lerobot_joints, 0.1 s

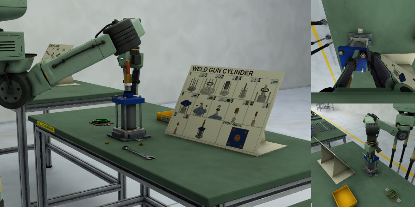R joints 35 115 -86 92 -62 101 -33, 699 104 173, -11 -10 -99, 99 3 -11, 19. Torso joints 569. Base. Camera -196 -1355 408, 56 81 -17, 82 -57 0
{"j1.pos": 35.4, "j2.pos": 115.4, "j3.pos": -85.9, "j4.pos": 92.4, "j5.pos": -62.4, "j6.pos": 101.0, "j7.pos": -33.1, "grip.pos": 16, "t1.pos": 569.0, "forward.pos": 0.0, "left.pos": 0.0, "turn_left.pos": 0.0}

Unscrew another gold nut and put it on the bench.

{"j1.pos": 35.3, "j2.pos": 115.8, "j3.pos": -86.8, "j4.pos": 91.9, "j5.pos": -62.2, "j6.pos": 100.3, "j7.pos": -2.7, "grip.pos": 16, "t1.pos": 570.1, "forward.pos": 0.0, "left.pos": 0.0, "turn_left.pos": 0.0}
